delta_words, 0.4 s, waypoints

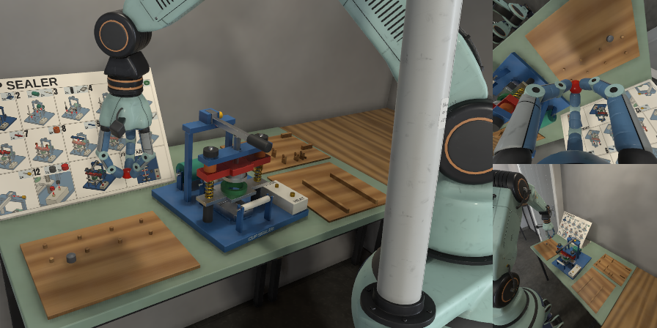R -194 396 783, -1 100 0, -90 -1 43, 14, tips 0 -14 146, 15 8 146, -12 7 146. Base. Camera 571, 3 43 90, 100 -7 0

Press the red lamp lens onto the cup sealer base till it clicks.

R right 132 up 84 away 27 ccw 6 close 14t500515493i479489487m518490488 B500500500
